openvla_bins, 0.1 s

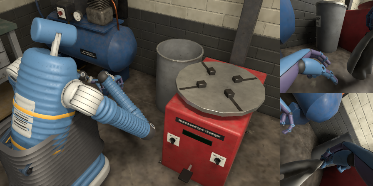R -153 -34 1900, 33 69 64, 40 -72 57, 0, tips 11 38 143, 26 41 142, 7 48 145, -9 36 57. L -309 -4 2099, 46 89 -5, -80 39 -46, 47, tips 15 -10 144, 23 -72 142, 6 -72 142, -9 -31 70. Camera 1584, -1 -78 -62

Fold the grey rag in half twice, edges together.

128 128 128 128 128 128 1 128 128 128 128 128 128 128 128 128 128 128 128 126 137 132 120 128 120 103 128 128 128 128 128 128 128 128 128 128 128 128
